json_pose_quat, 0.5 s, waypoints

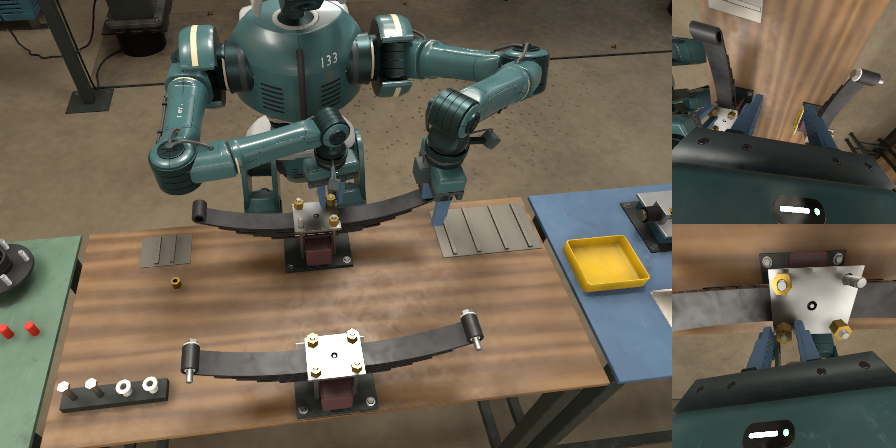R 291 46 144, 0 0 -100, 19 -98 0, 30. L 481 209 312, 0 0 -100, 100 1 0, 57. Base. Camera 1069 -47 1004, -63 9 -77, 12 99 1
{"right": {"position": [0.291, 0.046, 0.144], "rotation": [0.001, -0.995, -0.096, 0.001], "gripper": 0.030}, "left": {"position": [0.481, 0.209, 0.312], "rotation": [0.000, -0.703, -0.712, -0.001], "gripper": 0.057}, "base": [0.000, 0.000, 0.000]}

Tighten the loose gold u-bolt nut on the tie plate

{"right": {"rotation": [0.001, -0.863, -0.504, 0.002], "gripper": 0.002}}
